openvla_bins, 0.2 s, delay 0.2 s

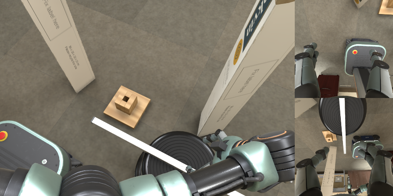R 139 150 603, -35 23 91, -47 79 -38, 75, tips 0 -47 145, 12 45 147, -12 45 147. L -664 -168 828, 0 44 90, 88 42 -21, 126, tips 0 75 145, 12 -74 147, -12 -74 147. Camera 1243, -1 -44 -90

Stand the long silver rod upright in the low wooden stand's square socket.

128 135 143 128 128 128 151 128 128 128 128 128 128 128 128 128 128 135 142 128 128 128 255 128 128 128 128 128 128 128 128 128
